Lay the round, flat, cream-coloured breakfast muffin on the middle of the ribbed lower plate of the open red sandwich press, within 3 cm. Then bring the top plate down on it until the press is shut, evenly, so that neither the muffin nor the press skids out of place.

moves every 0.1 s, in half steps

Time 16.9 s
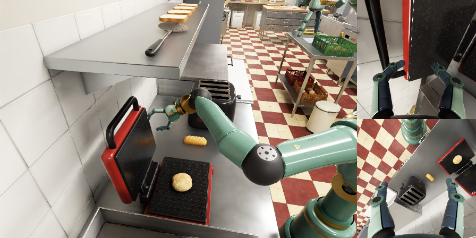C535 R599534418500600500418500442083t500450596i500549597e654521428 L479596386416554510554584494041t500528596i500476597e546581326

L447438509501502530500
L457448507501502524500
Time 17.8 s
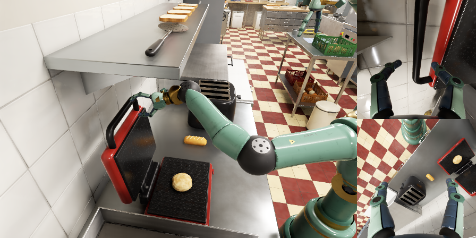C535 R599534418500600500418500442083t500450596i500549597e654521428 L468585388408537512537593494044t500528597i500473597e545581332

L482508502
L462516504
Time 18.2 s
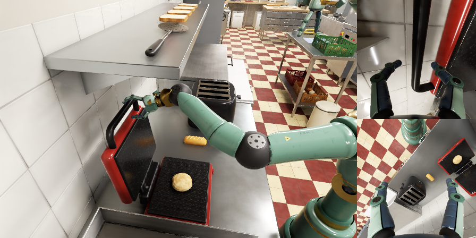C535 R599534418500600500418500442083t500450596i500549597e654521428 L461588389408538512537593494044t500528597i500473597e544581339

L457516505
L466512504t500494500i500506500
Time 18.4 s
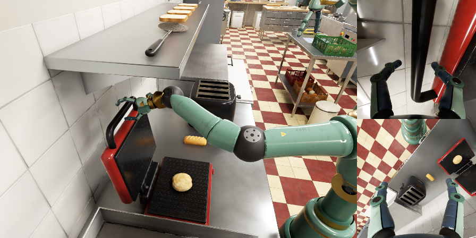C535 R599534418500600500418500442083t500450596i500549597e654521428 L455590390408538512537593494044t500528597i500473597e544581344

L480508503t500488500i500512500
L491504501t500488500i500512500
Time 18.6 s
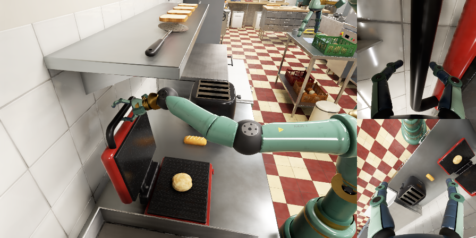C535 R599534418500600500418500442083t500450596i500549597e654521428 L452591390408538512537593494035t500523597i500477597e544581349

L498500499t500488500i500512500
Lt500495499i500506499
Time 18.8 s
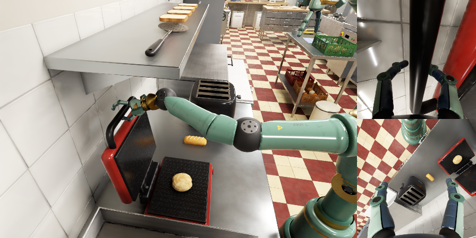C535 R599534418500600500418500442083t500450596i500549597e654521428 L451592390408537512537593494020t500515597i500484597e544580350

Lt500491497i500513496
Lt500497499i500504499
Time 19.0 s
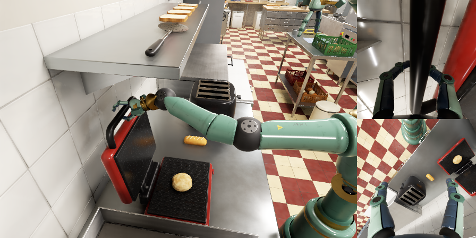C535 R599534418500600500418500442083t500450596i500549597e654521428 L451592390408537512537593494012t500511596i500489596e544580351

Lt500493498i500509497
Lt500501501i500500501
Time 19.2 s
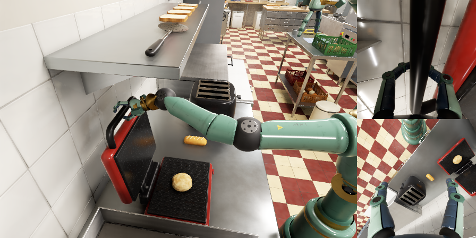C535 R599534418500600500418500442083t500450596i500549597e654521428 L451592390408537512537593494005t500508595i500493595e544580351

Lt500495498i500507497
L507496498t500503501i500496502
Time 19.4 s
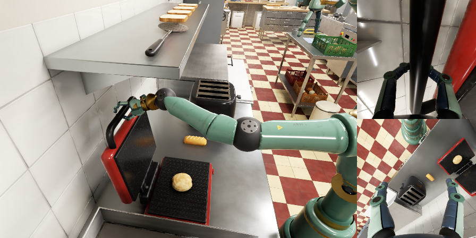C535 R599534418500600500418500442083t500450596i500549597e654521428 L451592390408537512537593494000t500507595i500496594e544580351

Lt500503502
Lt500504502
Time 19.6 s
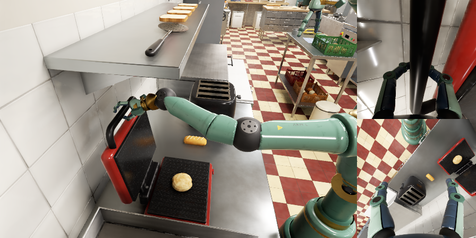C535 R599534418500600500418500442083t500450596i500549597e654521428 L451592390408537512537593494007t500510596i500492596e544580350

hold
Lt500499500
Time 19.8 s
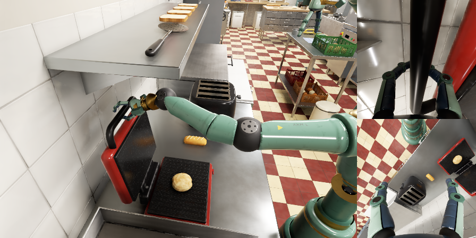C535 R599534418500600500418500442083t500450596i500549597e654521428 L451592390408537512537593494009t500511597i500491596e544580350

L517496496501498498500
L535492492498496495500
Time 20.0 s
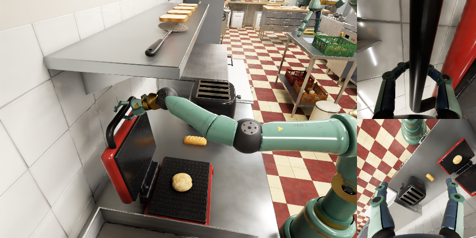C535 R599534418500600500418500442083t500450596i500549597e654521428 L453592390408538511538592494009t500511597i500491596e544581349

L556490488495494490500
L577490485494492487500t500499499e500496440
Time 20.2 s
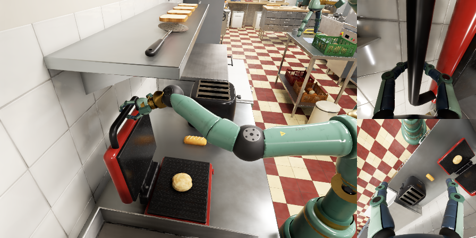C535 R599534418500600500418500442083t500450596i500549597e654521428 L459591389410543508542590493012t500511597i500488597e544581343

L593494483491490484500
L600500481491490479500
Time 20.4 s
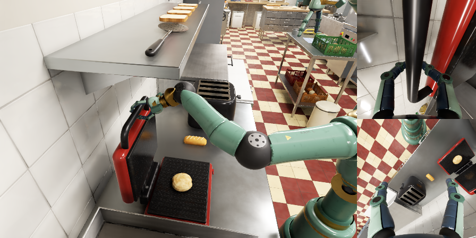C535 R599534418500600500418500442083t500450596i500549597e654521428 L469591387413548503548587492012t500510596i500487598e544580336

L602506482491492479500i500504499
L601512484493492480500i500504499
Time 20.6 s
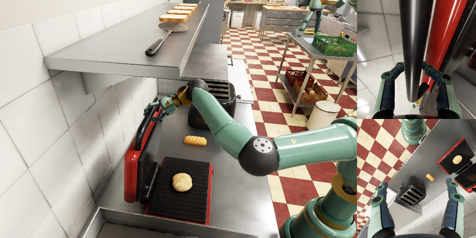C535 R599534418500600500418500442083t500450596i500549597e654521428 L480592385416555499555583491010t500510596i500489597e545579331

L599520483493494480500i500504499
L597526482493496480500i500501499
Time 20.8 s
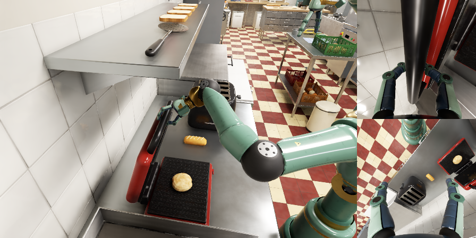C535 R599534418500600500418500442083t500450596i500549597e654521428 L490595383421561496561579490008t500510596i500491597e546579327

L595534483493496480500i500499500
L592538485494496478500
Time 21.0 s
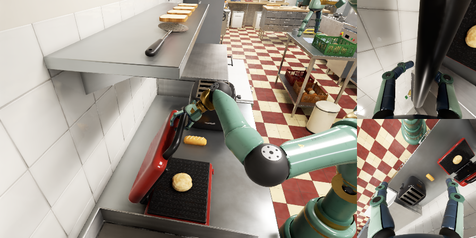C535 R599534418500600500418500442083t500450596i500549597e654521428 L500599381426567493567574489010t500512597i500491596e546579324

L589542486495498479500
L588548485497500480500
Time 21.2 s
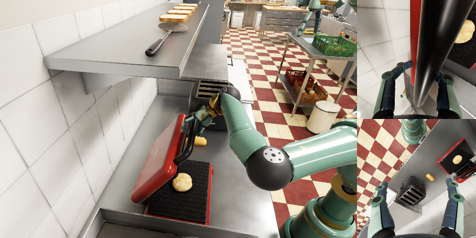C535 R599534418500600500418500442083t500450596i500549597e654521428 L509604380431572492572568488012t500513597i500490597e547579321

L585552486497500480500t500496499
L582558487498502478500
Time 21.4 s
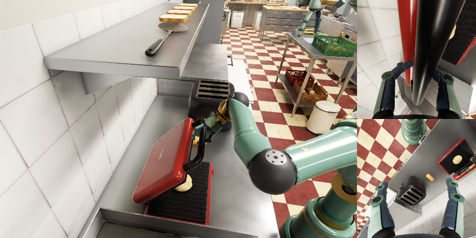C535 R599534418500600500418500442083t500450596i500549597e654521428 L518611378437577492577562487011t500512597i500490597e548579319

L575564489498502478500
L566566490500502478500t500496499
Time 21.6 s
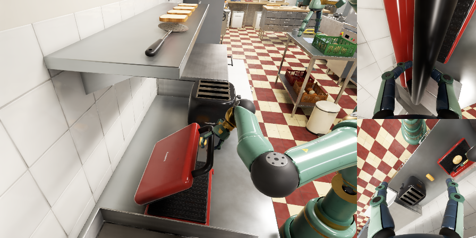C535 R599534418500600500418500442083t500450596i500549597e654521428 L526618377443582492582556486011t500512597i500490597e548579318

L559568491500502478500t500495499
L555568491499502480500
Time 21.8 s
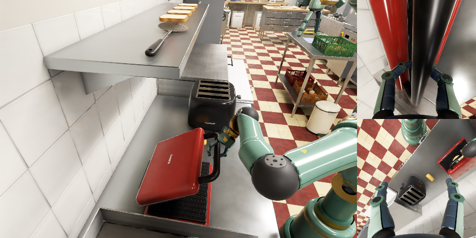C535 R599534418500600500418500442083t500450596i500549597e654521428 L532626376449586492586549485010t500511597i500490597e549580317

L550568494501502481500
L543566493503500482500t500496498
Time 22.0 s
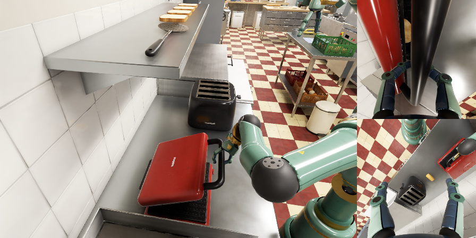C535 R599534418500600500418500442083t500450596i500549597e654521428 L536634376455589493589544485009t500510597i500490597e549582317

L536566495502500484500
L532564495500502485500
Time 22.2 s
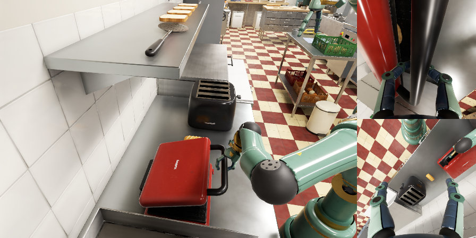C535 R599534418500600500418500442083t500450596i500549597e654521428 L540641375460592493591538485009t500510596i500490597e549584318

L526562495501502486500
L522558498501502486500
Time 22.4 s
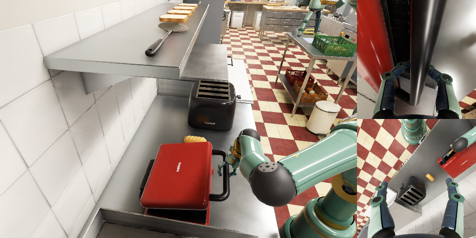C535 R599534418500600500418500442083t500450596i500549597e654521428 L542648375465594494593534485009t500510596i500490597e550587318

L518554498501502486500
L513550499503502488500
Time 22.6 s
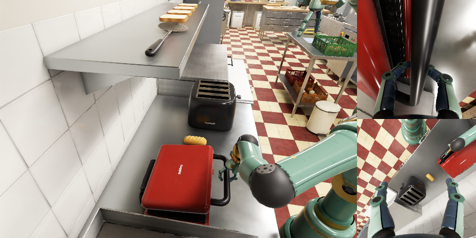C535 R599534418500600500418500442083t500450596i500549597e654521428 L544654375470595495594529484010t500510596i500490597e550589319

L511548498502500490500
L507546498501500492500
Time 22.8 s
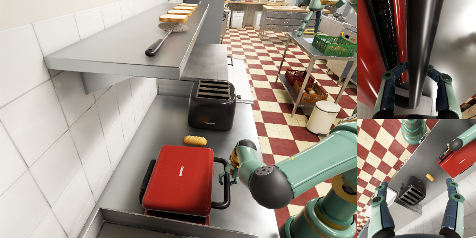C535 R599534418500600500418500442083t500450596i500549597e654521428 L545660375473596495595526484007t500508595i500490597e550591320

L503542499
L501538498t500502501
